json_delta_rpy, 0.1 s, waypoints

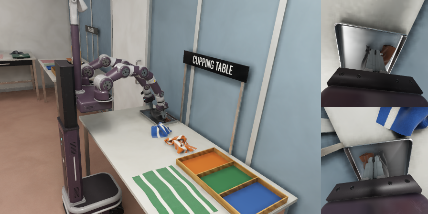R 611 -121 63, 28 -1 -96, -96 0 -28, 5. L 612 102 64, 28 0 -96, 96 0 28, 3. Base. Camera -455 -1712 885, 51 78 -36, 85 -52 6

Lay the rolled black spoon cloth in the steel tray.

{"right": {"position": {"x": -24.8, "y": 1.3, "z": -21.9}, "rotation": {"roll": 0.4, "pitch": 6.5, "yaw": 0.0}, "grip": 0.01}, "left": {"position": {"x": -27.0, "y": 0.0, "z": -22.4}, "rotation": {"roll": 0.1, "pitch": 6.5, "yaw": -0.1}, "grip": 0.01}, "base": {"forward": -0.3, "left": -0.4, "turn_left": 0.0}}
